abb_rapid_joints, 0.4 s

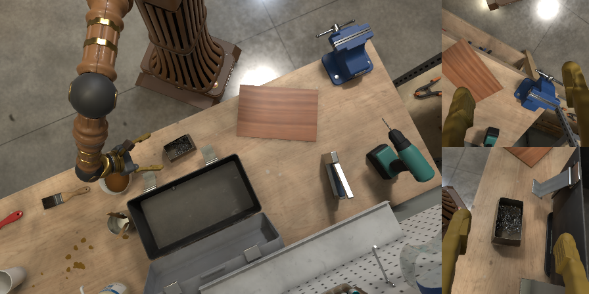R joints 129 63 -56 82 60 -78 13, 217 -599 175, 54 52 -66, 69 -72 0, 95. L joints 147 -8 41 88 -18 -63 48, 430 -24 422, 0 0 -100, 0 100 0, 100. Torso joints 606. Camera 460 -612 1208, -4 10 -99, 93 36 0
T_ROB_R: MoveAbsJ [129.4,63.5,-56.1,82.5,59.7,-77.6,12.9], vmax, fine, tool0;
T_ROB_R: g_MoveTo 95.0;
T_ROB_L: MoveAbsJ [147.2,-8.0,41.2,87.8,-18.4,-62.7,47.9], vmax, fine, tool0;
T_ROB_L: g_MoveTo 100.0;
Set_torso [605.6];

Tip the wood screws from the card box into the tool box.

T_ROB_R: MoveAbsJ [125.6,67.8,-46.3,80.5,56.9,-73.4,13.4], vmax, fine, tool0;
